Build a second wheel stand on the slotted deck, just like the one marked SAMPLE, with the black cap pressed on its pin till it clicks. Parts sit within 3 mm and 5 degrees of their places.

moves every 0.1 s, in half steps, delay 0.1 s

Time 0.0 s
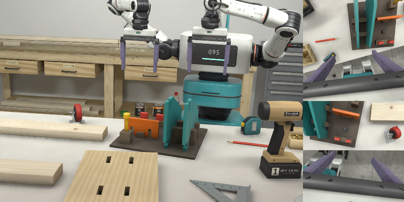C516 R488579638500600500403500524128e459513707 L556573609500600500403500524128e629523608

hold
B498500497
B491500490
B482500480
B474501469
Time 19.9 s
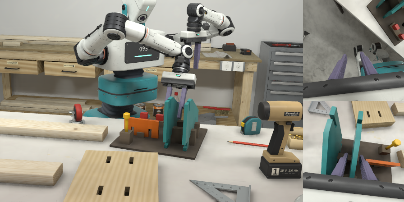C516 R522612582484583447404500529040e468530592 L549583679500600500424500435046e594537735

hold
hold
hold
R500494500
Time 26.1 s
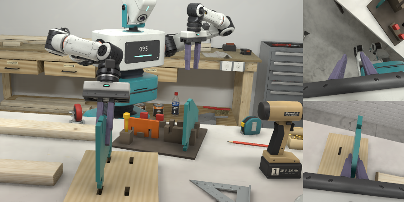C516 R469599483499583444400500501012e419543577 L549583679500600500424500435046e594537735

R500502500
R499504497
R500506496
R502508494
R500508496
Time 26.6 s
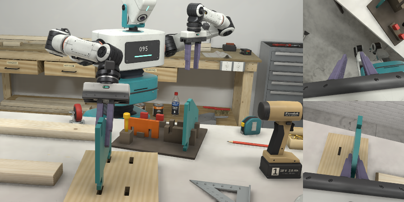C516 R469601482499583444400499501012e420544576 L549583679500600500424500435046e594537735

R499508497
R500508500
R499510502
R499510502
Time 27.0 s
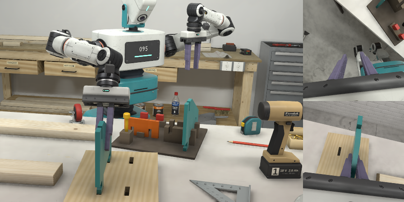C516 R469603482499583444400500501012e420545576 L549583679500600500424500435046e594537735

R499510502
R500508500
R500508500501500498500
R500508500
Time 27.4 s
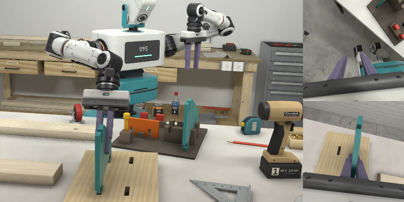C516 R469606482499583444400499501012e420546576 L549583679500600500424500435046e594537735

R499508502
R501510503
R501510503
R502510501
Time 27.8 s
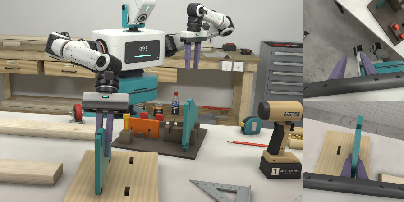C516 R469608482500583444400500501012e420547576 L549583679500600500424500435046e594537735

R500508500
R502508501
R501508503
R499506502
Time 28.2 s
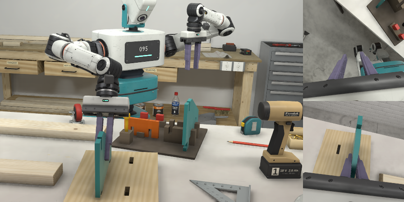C516 R469610482500583444400500501012e420548575 L549583679500600500424500435046e594537735

hold
R500500500
R500500496
R501500491
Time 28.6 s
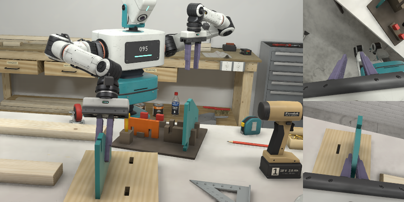C516 R469611482500583444400500501012e420548575 L549583679500600500424500435046e594537735

R500500488
R500500488
R499500490
R501500491
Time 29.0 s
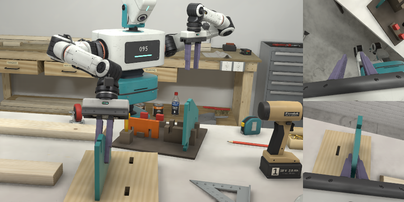C516 R469611479500583444400500501012e422549575 L549583679500600500424500435046e594537735

R501500491
R501500491
hold
hold
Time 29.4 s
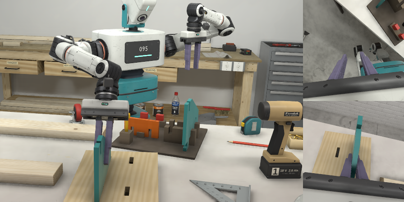C516 R469611477499583444400500501012e424550575 L549583679500600500424500435046e594537735

hold
R500500500500500500528
R500498500
hold
hold
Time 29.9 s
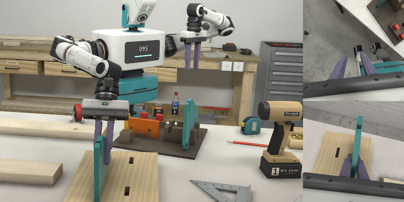C516 R469611477499583444400500501027e424549575 L549583679500600500424500435046e594537735

hold
R501498503
R500482514
R500462526
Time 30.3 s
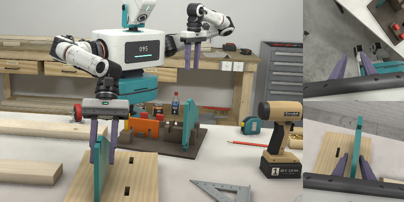C516 R469610478499583444400500501040e424549575 L549583679500600500424500435046e594537735

R499440539
R500428552
R503424563
R512430571500502500500e472460518
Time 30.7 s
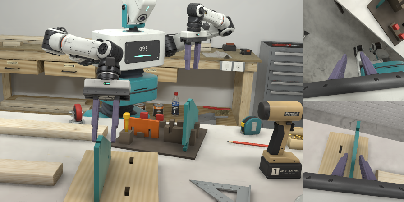C516 R470594490500582443400500501040e414542578 L549583679500600500424500435046e594537735

R528442584502506501500
R543458598502508501500
R555472603502508501500
R564480604502508501500
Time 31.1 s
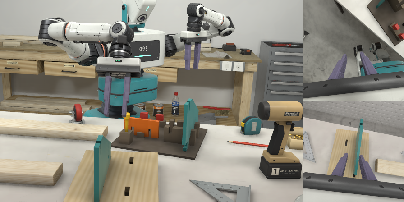C516 R477585507497582443400500505040e412536581 L549583679500600500424500435046e594537735

R570488603503508499500
R574490601503508499500e558464508
R575492599502510501500
R576494597502510501500
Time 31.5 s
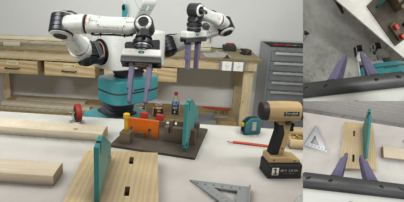C516 R493581529494582444401500511040e421529582 L549583679500600500424500435046e594537735

R579498597503510499500
R578498594503510499500
R579500592500508500500e591478529
R581504593500508500500e593482537
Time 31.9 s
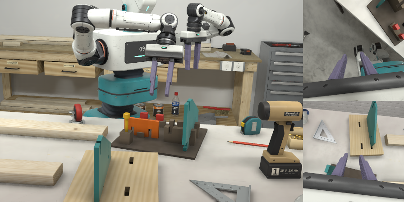C516 R510581550489583445402500519040e440523585 L549583679501600500424500435046e594537735

R580508595503508499500
R578512594503508499500
R575520592500506500500
R570530589500506500500
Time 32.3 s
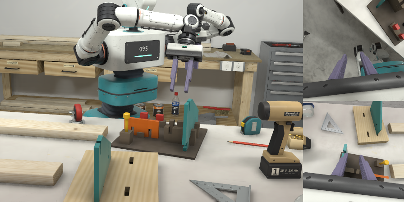C516 R528583571485583446403500525040e461521594 L549583679501600500424500435046e594537735

R561536576
R549536561501502498500
R533532545
R521524527
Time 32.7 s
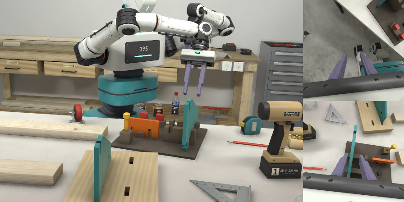C516 R541590587484583447404500528040e478525604 L549583679500600500424500435046e594537735

R510512514
hold
R500500500
hold
hold
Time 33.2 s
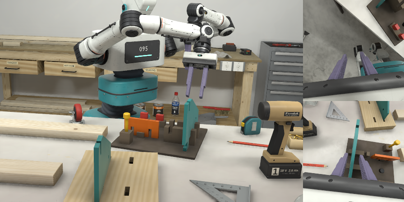C516 R543593589484583447404500528040e481527606 L549583679500600500424500435046e594537735

hold
hold
R499502497
hold
R500500500
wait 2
R498516492
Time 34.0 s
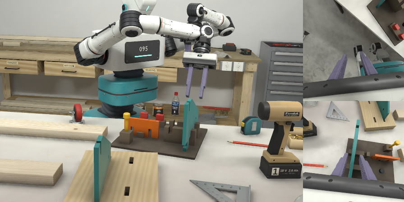C516 R542593589484583447404500528040e481527605 L549583679500600500424500435046e594537735

R496532481
R492546471
R489554465
R490558463
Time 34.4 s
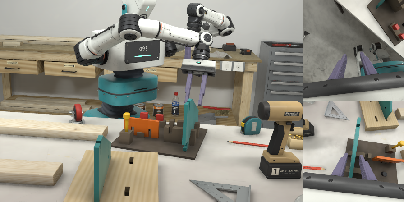C516 R541601584484583447404500528040e480530603 L549583679500600500424500435046e594537735

R490554463e496518483
R490546470e497512489
R494532480500500500460e497514489
R497516489
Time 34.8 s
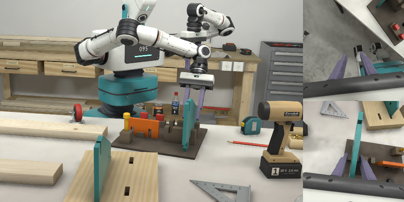C516 R539612577484583447404500528040e479534599 L549583679500600500424500435046e594537735

hold
hold
R499500502
hold
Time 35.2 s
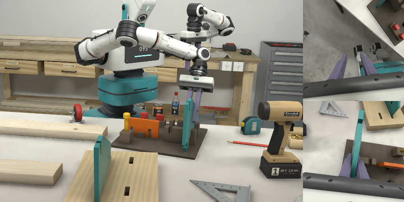C516 R539613576484583447404500528011e479536598 L549583679500600500424500435046e594537735

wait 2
R500496500
R500478500
R500452500
R496428495
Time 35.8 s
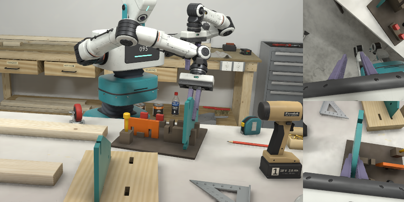C516 R539610576484583447404500528012e479535598 L549583679500600500424500435046e594537735

R490414486498498499500
R475424468499496502500
R462440448499494502500
R452458422500490500500
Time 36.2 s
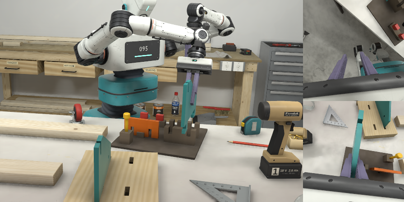C516 R535594571485583446403499526012e473527597 L549583679500600500424500435046e594537735

R446470402500488500500
R442482393500488500500
R443490391498486499500
R446496390497486501500
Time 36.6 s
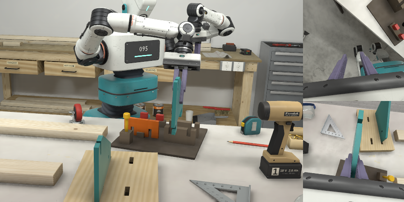C516 R523588550491583445401500516012e456525589 L549583679500600500424500435046e594537735

R447500389499486502500e438514475
R447506389500486500500e443518478
R446508390498488499500e447524479
R446512390498490499500e458528481
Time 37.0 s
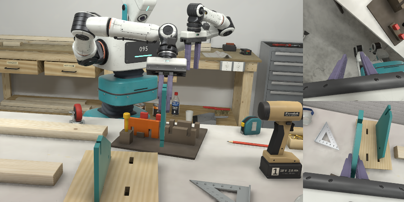C516 R510589525497583444400500505012e441529582 L549583679500600500424500435046e594537735

R445516392500494500500e470528484
R444520394
R445522397497498501500
R450524407
